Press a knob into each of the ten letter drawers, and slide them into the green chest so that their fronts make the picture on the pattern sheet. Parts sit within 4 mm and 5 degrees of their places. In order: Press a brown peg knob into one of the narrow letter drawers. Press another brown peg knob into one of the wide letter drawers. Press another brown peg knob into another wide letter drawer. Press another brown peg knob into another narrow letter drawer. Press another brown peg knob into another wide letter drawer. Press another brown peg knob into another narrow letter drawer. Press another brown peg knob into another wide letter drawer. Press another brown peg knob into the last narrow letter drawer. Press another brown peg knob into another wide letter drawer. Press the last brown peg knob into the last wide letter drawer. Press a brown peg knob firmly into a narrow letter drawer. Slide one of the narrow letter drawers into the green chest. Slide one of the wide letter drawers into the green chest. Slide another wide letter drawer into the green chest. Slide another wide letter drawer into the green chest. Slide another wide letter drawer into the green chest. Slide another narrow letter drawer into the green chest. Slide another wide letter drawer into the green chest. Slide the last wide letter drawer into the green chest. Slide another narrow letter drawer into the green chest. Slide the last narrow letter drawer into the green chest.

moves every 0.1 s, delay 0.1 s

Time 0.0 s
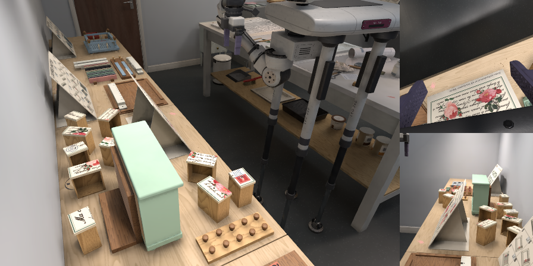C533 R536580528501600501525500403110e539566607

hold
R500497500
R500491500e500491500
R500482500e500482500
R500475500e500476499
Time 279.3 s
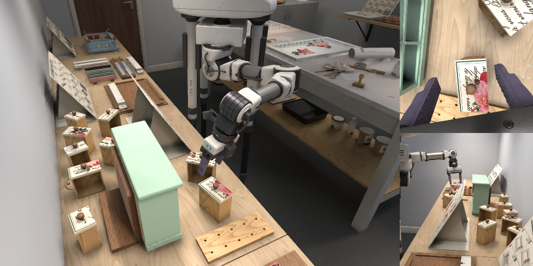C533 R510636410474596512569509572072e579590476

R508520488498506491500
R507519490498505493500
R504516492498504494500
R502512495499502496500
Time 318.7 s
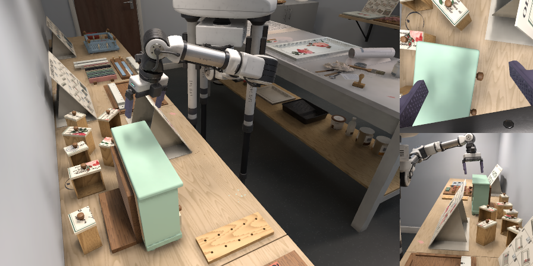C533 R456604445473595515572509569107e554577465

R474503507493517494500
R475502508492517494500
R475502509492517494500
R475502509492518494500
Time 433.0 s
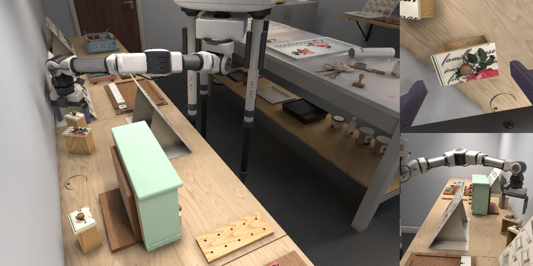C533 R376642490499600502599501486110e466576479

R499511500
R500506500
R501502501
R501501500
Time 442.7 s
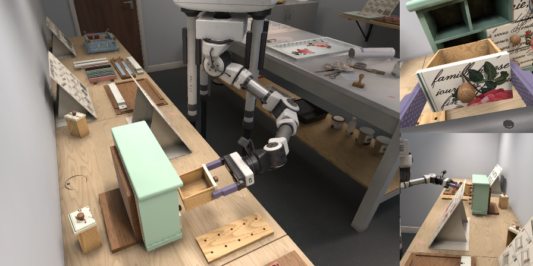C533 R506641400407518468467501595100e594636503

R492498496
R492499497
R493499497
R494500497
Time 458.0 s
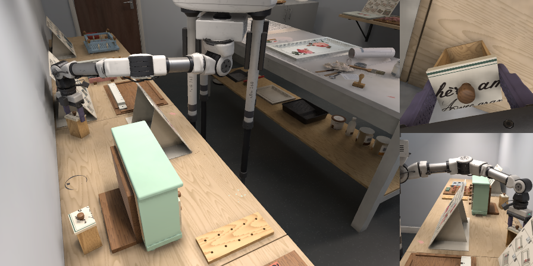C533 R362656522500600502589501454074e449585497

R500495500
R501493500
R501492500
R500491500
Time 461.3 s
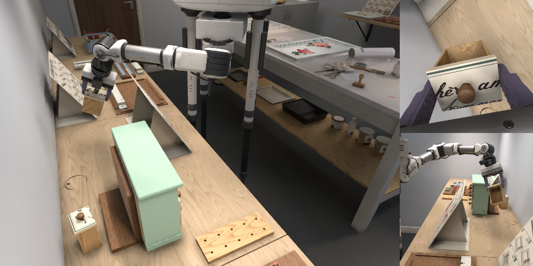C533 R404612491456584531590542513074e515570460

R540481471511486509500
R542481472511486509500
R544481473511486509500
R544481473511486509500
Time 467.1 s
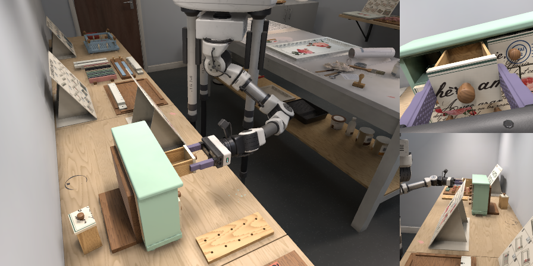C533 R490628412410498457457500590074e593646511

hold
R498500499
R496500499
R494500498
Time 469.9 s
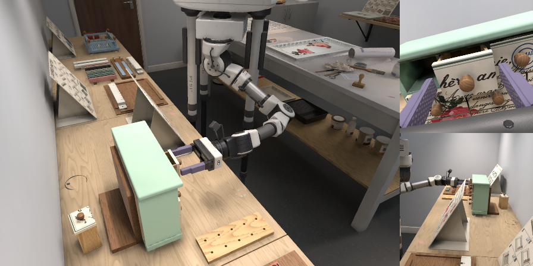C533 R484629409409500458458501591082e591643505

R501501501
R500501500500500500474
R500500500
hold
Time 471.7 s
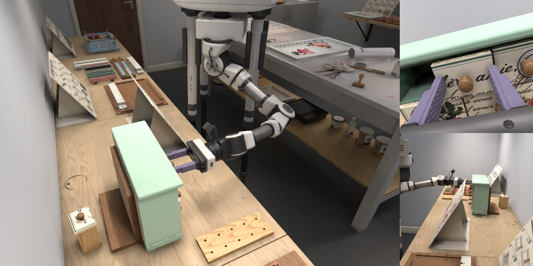C533 R478628406409500458458501591056e589641499

R496500498
R498500498
hold
hold
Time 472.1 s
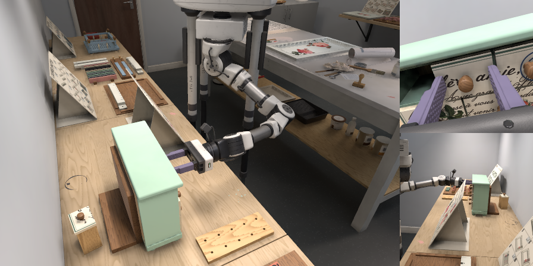C533 R476628406409500458458501591056e588640498

R498501499
hold
R498501499501500500500
R500501500
R504501502
R509501505
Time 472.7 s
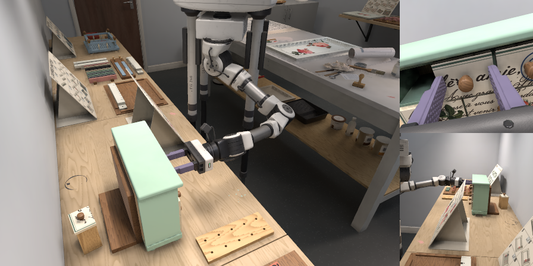C533 R476629406409500458458500591056e588640498

R515499508
R519497511501501498500
R519494512502502496500
R515490511503504493500
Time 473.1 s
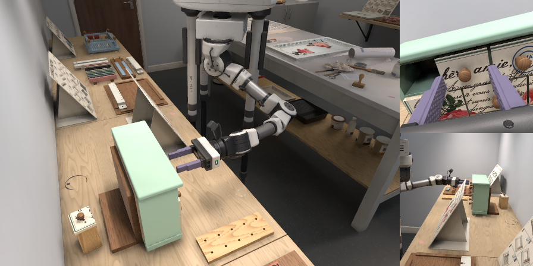C533 R482628408409501458458500591056e592640503

R509488510503505491500
R506487509503505491500
R505488507504504492500
R504489506503503493500
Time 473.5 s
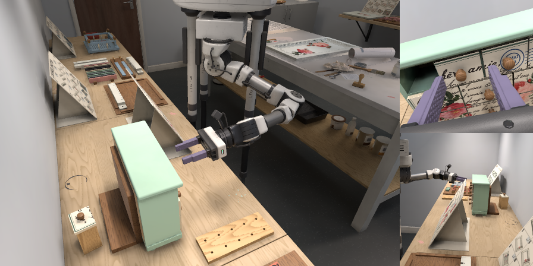C533 R487623413408514465464501593056e598628503

R502490505503503493500
R501492504502502494500
R501493503502502496500
R501495502501502498500
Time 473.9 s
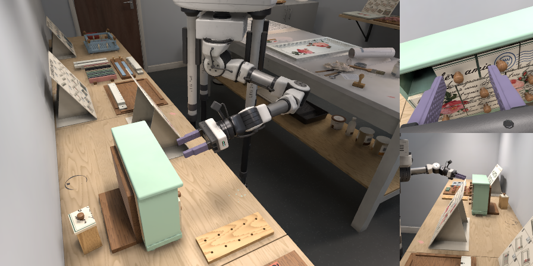C533 R488619415408524468467500595056e601616501

R501497501
R501499500500500499500
hold
hold
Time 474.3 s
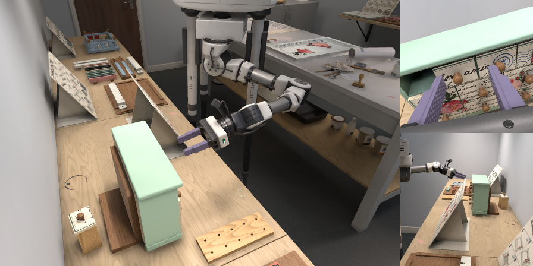C533 R488618415408526470469500595056e601614501

hold
B503503500
B512510500
B524519500
B535528500
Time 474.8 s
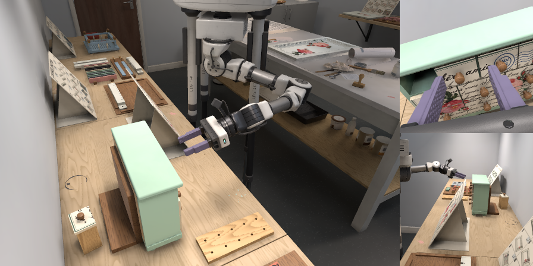C533 R489618414408526469468501595056e602614499

B541533501
B541534501
B535529500
B525521500
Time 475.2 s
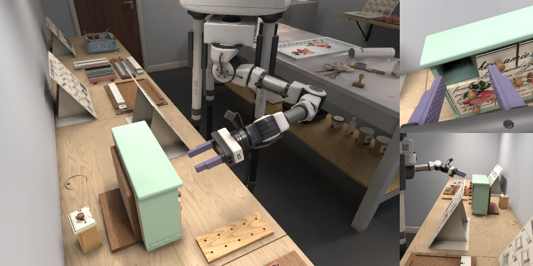C533 R498618395408526469468500595056e610613481

B513510500
hold
hold
hold
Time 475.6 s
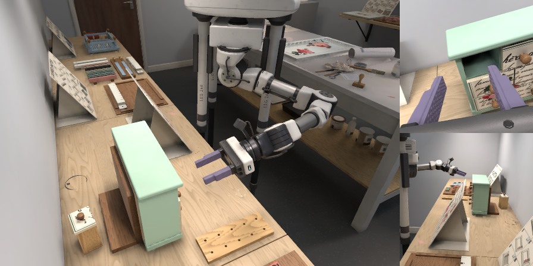C533 R501618387408526470468500595056e614614472

hold
hold
hold
hold
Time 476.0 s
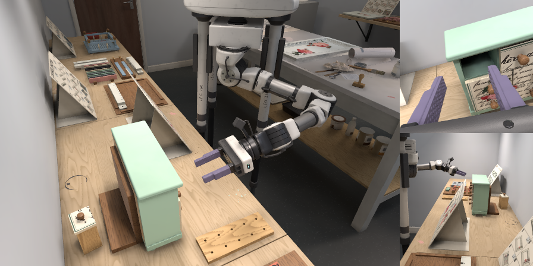C533 R501618387408526469468500595056e614614473

R498498499
R495496497501500499500
R489492494501500497500
R484488491501501496500
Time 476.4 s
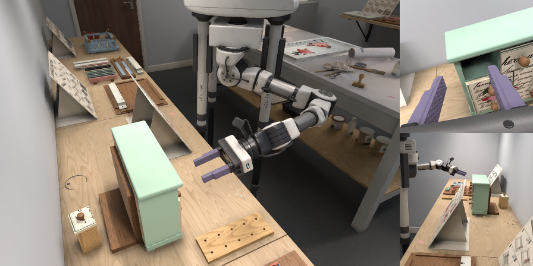C533 R500618387409527470468500595056e613612472

R477483488502501494500
R471480486503501492500
R462480485504501490500
R455483485505501489510
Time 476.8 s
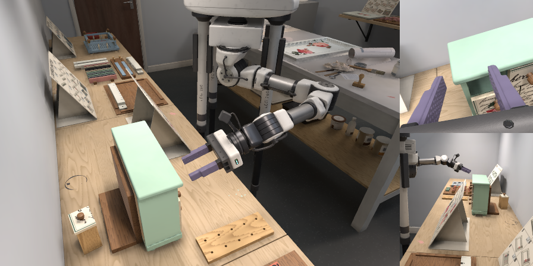C533 R491611382411535472470500595056e608599462

R451489486506500489500
R451495488506499488517
R451501491506499487500
R451507493506498487509
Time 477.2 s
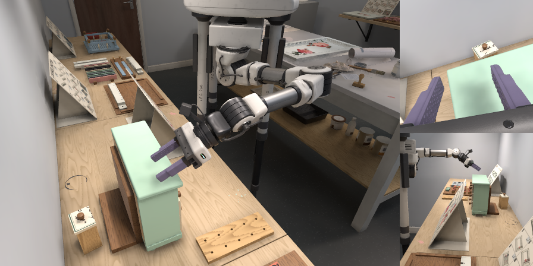C533 R474607377416549476470497596063e590579448

R450513496507497486500
R450518497507495485511e439480480
R452521498507494485500e438492480
R454523497506493485500e437499483
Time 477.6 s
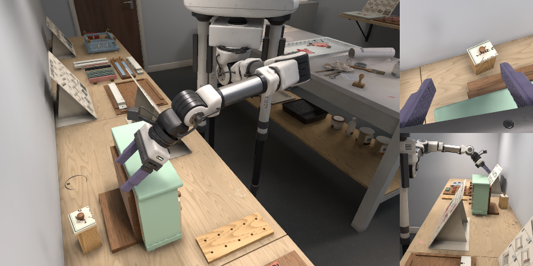C533 R454610375428566479467494594086e566567438

R456524498506492484500e435502486
R457525500505491483500e432506490
R459529501504490484500
R463534501503491485500
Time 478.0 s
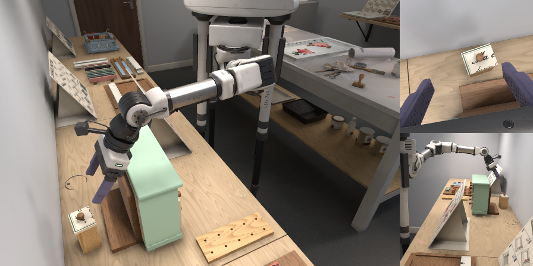C533 R433620374449584479455495589090e540568432

R471536501503493488500
R480538502502495491500
R490535502501496495500
R495530501500498497500
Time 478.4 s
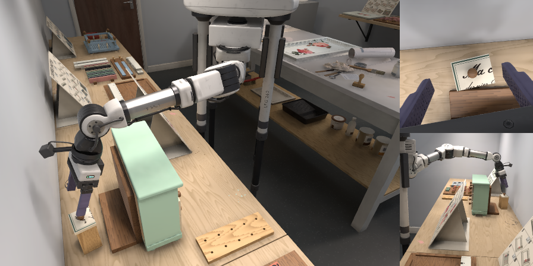C533 R420634375467592479445500584090e517573433

R499522500
R499517500
R501511500
R501506500
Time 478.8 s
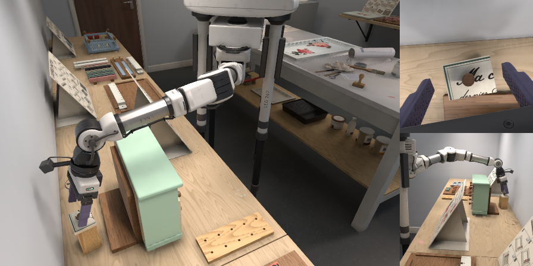C533 R419644375470593478444501583090e514578432

hold
hold
hold
R499503500
R499505501
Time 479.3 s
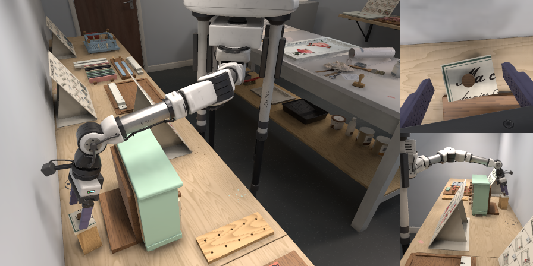C533 R419646375470593478444501583090e514578432

R499508502
R500510501
R501512500
R501512499500501500500
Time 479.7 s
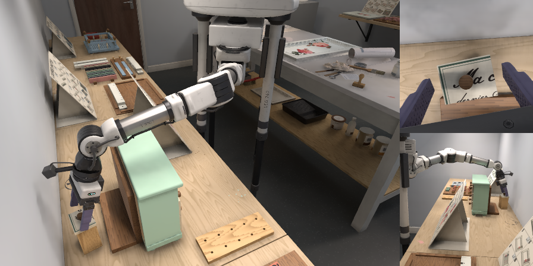C533 R419649376470593478444501583090e514580432

R500512500
R499511500
R499509500
R500507500
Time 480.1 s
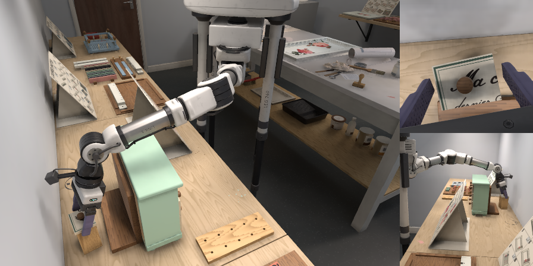C533 R419654376470593479445501583090e514582432

R500504500
R500503500
hold
hold
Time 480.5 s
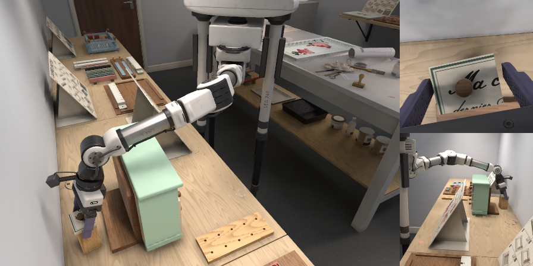C533 R419656375470593479445501583090e513583431

R500499500500500500460
R500499500500500500460
R500500500500500500460
hold
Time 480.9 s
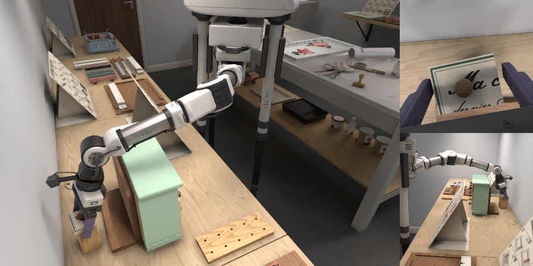C533 R419656376470593479445501583090e513583431

R500500500500500500460
R500500500500500500490
R500500500500500500490
R500500500500500500490
R500499500
R500498500
R500497500
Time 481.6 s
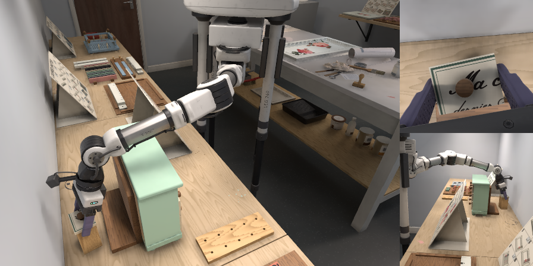C533 R419656376470593479445501583074e513583431

R499495500
R499493500
R499491500
R500489500
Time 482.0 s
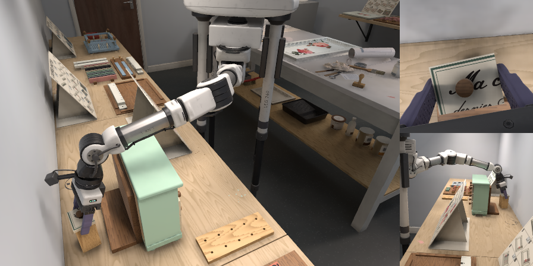C533 R418654376470593479445501583074e513583432

R501489500
R501490501
R500490500
R500489500
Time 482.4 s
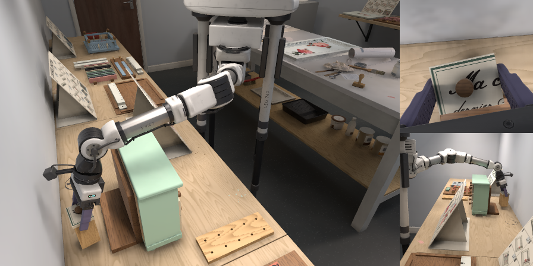C533 R418649376470593479445501583074e514581432

R500490500
R501492501
R501495500
R500498500
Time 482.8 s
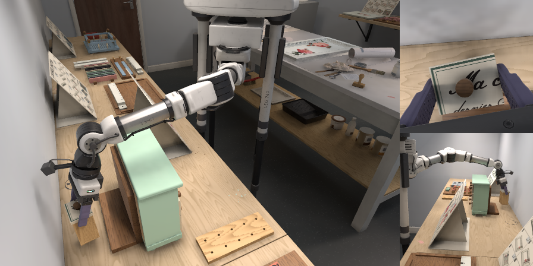C533 R418646376470593479445501583074e514579432

hold
hold
R500498500
R501495500
R502490500500501502500
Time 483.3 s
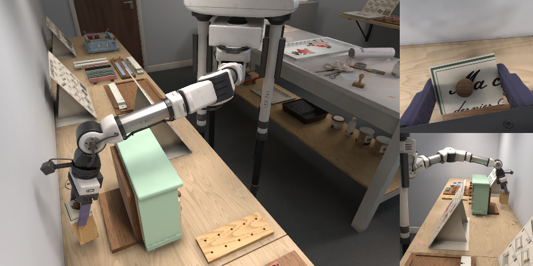C533 R418645376470593479445501583074e514578432

R503485499499501503500
R507479498498502505500
R510474499498503506500
R515470498498503509500
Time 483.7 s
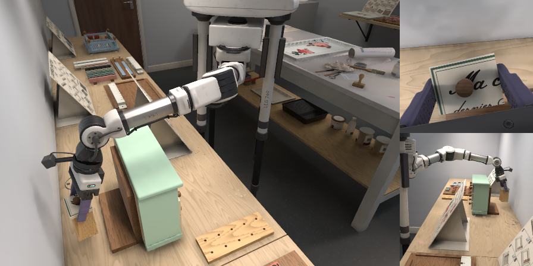C533 R420640375466591478446500584074e518575432

R518467498497504511500
R523464498496505514500
R526460500496506515500
R529459501495506516500
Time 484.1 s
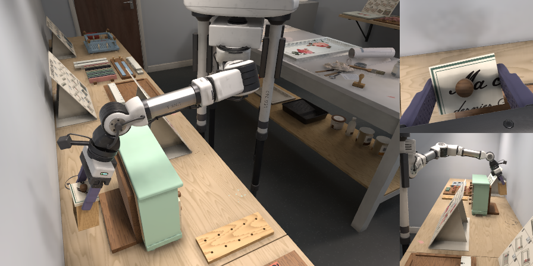C533 R427626375451584476451496587074e535570432

R531460502494506517500
R533462501494505517500
R535464501493504517500
R536467503493504516500
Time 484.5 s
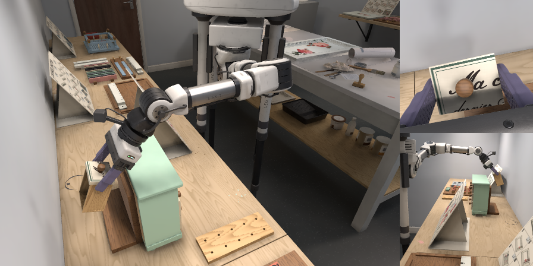C533 R438612375433570475459493591074e559570434

R538470506492503516500
R540471508492503515500
R543472510492502515500
R546477512492501514500
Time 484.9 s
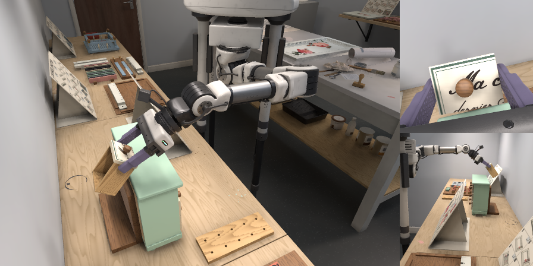C533 R455597377417548471465495593074e581578441

R547483514492501512500
R548489516492500511500
R549494517492500510500
R549499517493500509500
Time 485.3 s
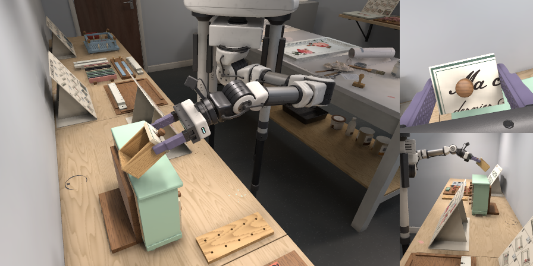C533 R475588383410529467466500594074e600592453

R548504517493500509500
R546511517494499509500
R544518518494499508500
R538526517495500508500
